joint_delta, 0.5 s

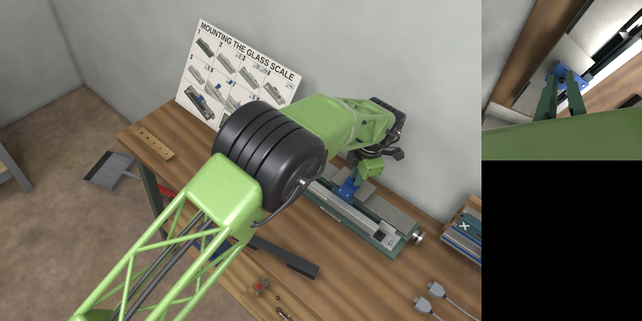R joints 17 62 63 0 55 34, 1049 -305 955, 0 0 -100, -78 -62 0, 17. Torso joints 755. Base. Camera 334 -313 1851, 55 29 -78, 46 -89 0

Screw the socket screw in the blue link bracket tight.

R499501496502504041500 B500500500
